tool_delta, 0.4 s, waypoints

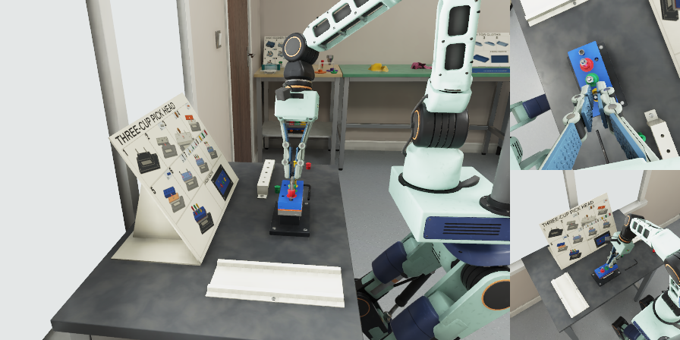R 82 344 835, -8 94 -34, -97 1 25, 9. Camera 1314, -1 38 93, 100 2 0

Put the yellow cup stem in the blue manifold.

R501500498500500500514
